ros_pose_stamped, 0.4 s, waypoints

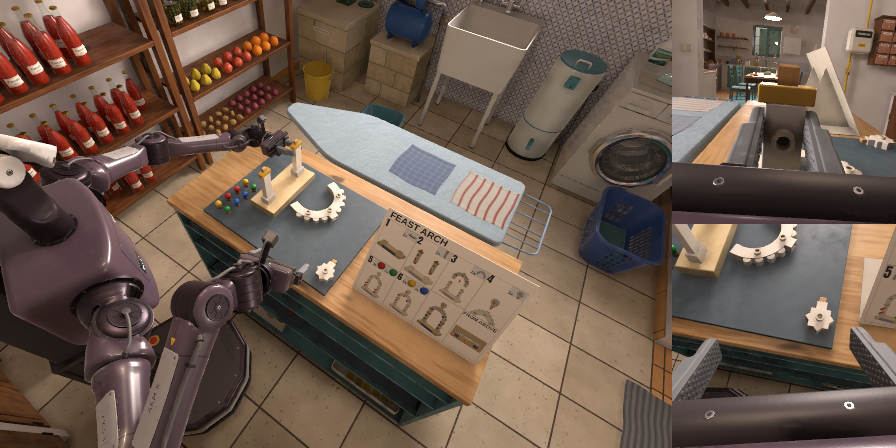R 412 -253 281, 58 41 -71, 57 -82 0, 110. L 720 178 158, 33 -92 21, -94 -34 0, 31. Base. Camera 254 -610 968, 39 44 -81, 80 -60 6
right_pose: {position: {x: 0.4121, y: -0.2528, z: 0.2814}, orientation: {x: -0.882, y: -0.275, z: -0.366, w: 0.116}}
right_gripper: {position: 0.1100}
left_pose: {position: {x: 0.7197, y: 0.1782, z: 0.1576}, orientation: {x: 0.516, y: -0.363, z: 0.634, w: 0.448}}
left_gripper: {position: 0.0311}
base: {forward: 0.0000, left: 0.0000, turn_left: 0.000}

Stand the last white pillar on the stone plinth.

right_pose: {position: {x: 0.4121, y: -0.2527, z: 0.2814}, orientation: {x: -0.882, y: -0.275, z: -0.366, w: 0.116}}
left_pose: {position: {x: 0.7193, y: 0.1784, z: 0.1545}, orientation: {x: 0.515, y: -0.363, z: 0.635, w: 0.448}}
left_gripper: {position: 0.0481}
base: {forward: 0.0000, left: -0.0001, turn_left: 0.000}
